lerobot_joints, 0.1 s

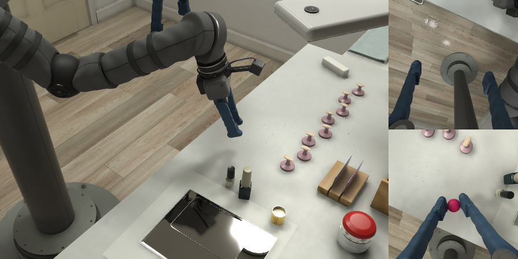R joints 34 -11 4 84 125 122 137, 655 -178 72, 32 0 -95, -2 -100 0, 25. L joints 87 14 -81 94 129 -121 100, 491 -22 249, 0 0 -100, -37 -93 0, 124. Camera 626 -910 703, -7 75 -66, 100 9 0
{"right_j1.pos": 33.8, "right_j2.pos": -11.4, "right_j3.pos": 3.6, "right_j4.pos": 83.7, "right_j5.pos": 125.5, "right_j6.pos": 122.1, "right_j7.pos": 136.6, "right_grip.pos": 20, "left_j1.pos": 87.2, "left_j2.pos": 13.6, "left_j3.pos": -81.4, "left_j4.pos": 93.9, "left_j5.pos": 129.4, "left_j6.pos": -121.4, "left_j7.pos": 100.1, "left_grip.pos": 100}

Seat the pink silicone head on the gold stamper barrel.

{"right_j1.pos": 36.9, "right_j2.pos": -8.3, "right_j3.pos": 4.9, "right_j4.pos": 84.1, "right_j5.pos": 126.5, "right_j6.pos": 123.3, "right_j7.pos": 135.8, "right_grip.pos": 18, "left_j1.pos": 87.2, "left_j2.pos": 13.6, "left_j3.pos": -81.4, "left_j4.pos": 93.9, "left_j5.pos": 129.4, "left_j6.pos": -121.4, "left_j7.pos": 100.1, "left_grip.pos": 100}
